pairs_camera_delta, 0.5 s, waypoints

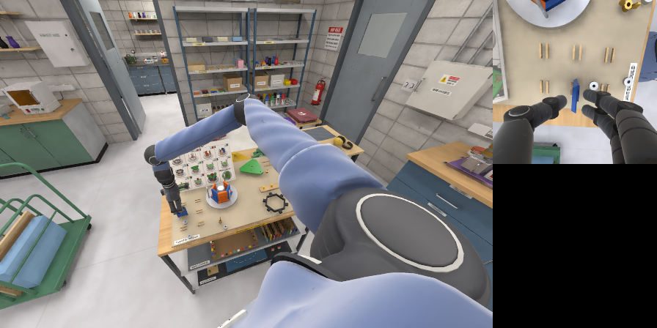R -377 237 921, 0 76 66, 31 62 -72, 26, tips 0 -25 177, 15 23 178, -15 24 179. Base. Camera 1748, 0 -76 -65

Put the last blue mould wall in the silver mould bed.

position x=+0 y=+10 z=+9 rotation rx=+0.1 ry=-0.1 rz=+0.1 grip=+1 thumb thumb_x=+0 thumb_y=-1 thumb_z=+0 index index_x=+0 index_y=+1 index_z=+0 middle middle_x=+0 middle_y=+1 middle_z=-1 | base forward=+0 left=+0 turn_left=+0.0
